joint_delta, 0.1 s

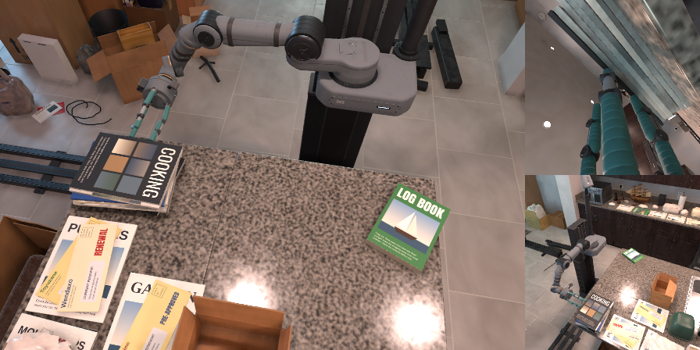R joints 84 9 86 61 53 110 -93, 347 -610 1002, 100 -3 0, 0 0 -100, 60. Torso joints 818. Base. Camera 1024 -113 1933, -53 -9 -84, -18 98 0

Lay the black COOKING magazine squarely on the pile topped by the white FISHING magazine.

R494500500500508495502500 B500500500
